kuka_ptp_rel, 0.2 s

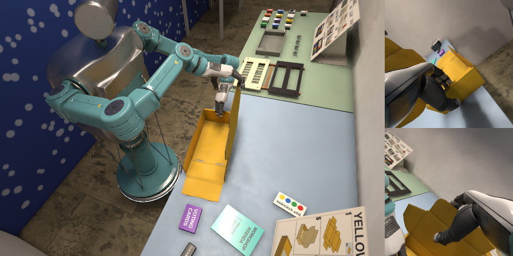R joints 111 14 -86 98 50 -74 80, 579 63 1056, 25 19 -95, 94 19 28, 70, tips 15 4 125, 21 89 126, 4 89 126. L joints 53 31 -34 93 81 -82 -47, 521 128 849, 2 -12 -99, -11 99 -12, 40, tips 15 -20 124, 21 -75 125, 4 -74 125. Torso joints 231. Base. Camera 763 -569 1590, -33 57 -75, 91 39 -11

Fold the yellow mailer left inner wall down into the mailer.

R: GRIP(70.3)
L: PTP_REL {A1 -0.93, A2 0.96, A3 3.23, A4 0.23, A5 4.28, A6 0.24, A7 -1.58}
